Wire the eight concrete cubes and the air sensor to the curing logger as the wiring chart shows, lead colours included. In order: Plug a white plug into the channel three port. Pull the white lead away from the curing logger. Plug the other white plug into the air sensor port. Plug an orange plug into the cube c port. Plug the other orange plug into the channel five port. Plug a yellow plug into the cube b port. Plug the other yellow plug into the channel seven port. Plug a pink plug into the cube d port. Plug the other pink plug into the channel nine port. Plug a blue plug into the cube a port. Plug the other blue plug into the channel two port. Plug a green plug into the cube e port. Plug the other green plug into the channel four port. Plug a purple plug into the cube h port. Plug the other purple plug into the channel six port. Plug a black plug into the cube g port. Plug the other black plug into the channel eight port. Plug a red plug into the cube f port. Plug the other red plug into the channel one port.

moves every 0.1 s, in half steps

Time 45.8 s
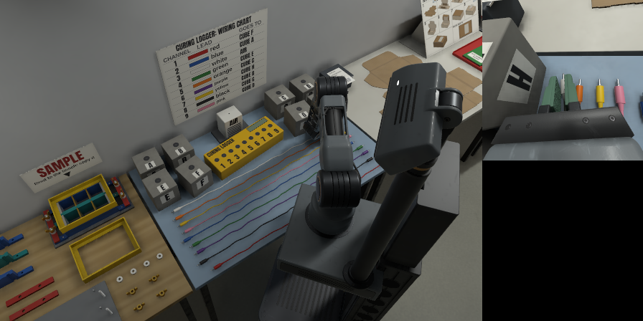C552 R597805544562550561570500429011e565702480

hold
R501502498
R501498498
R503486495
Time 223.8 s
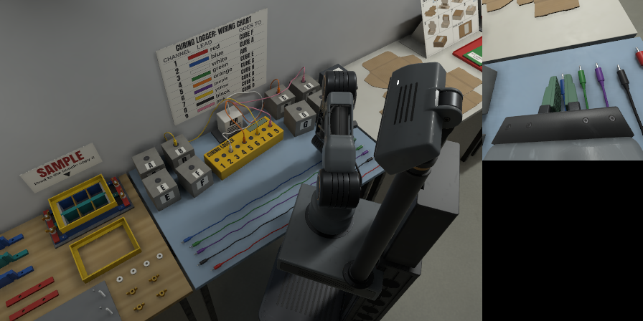C552 R608801514573550547555500416010e570694476

R501444494
R492430494503502499500
R480424495503504499500
R469420497505508503500
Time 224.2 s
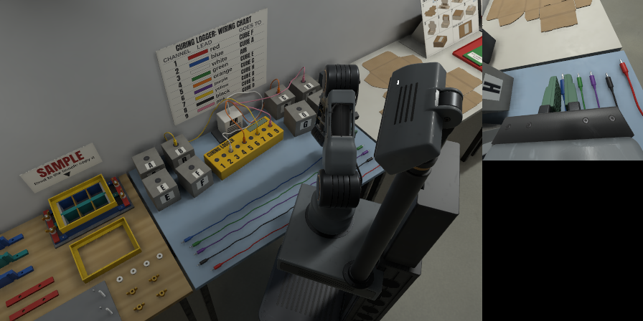C552 R605786513574549547553501415010e568682468

R461420498506512505500
R453422492508514510500
R449426487511516514500
R446434484513518519500
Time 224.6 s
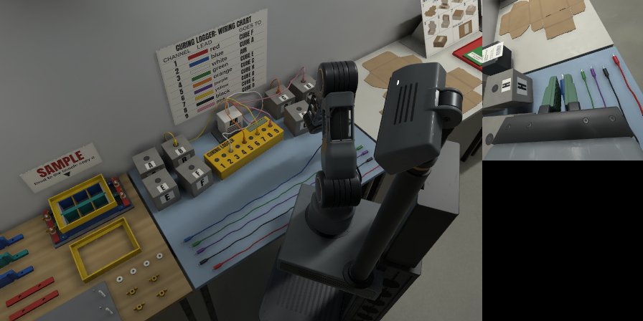C552 R595770511574552543543511411010e561669455

R444444483514518522500
R445454481513518524500
R447462482512518526500
R447468480513518528500
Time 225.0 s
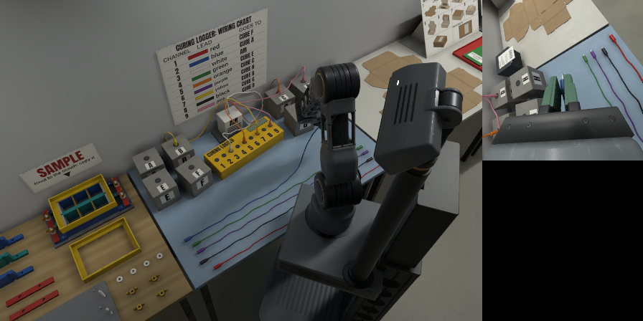C552 R584760507569561539528527408010e558661442

R447474480513518528500
R447476480513518528500
R447478480511516529500
R446482479511516529500
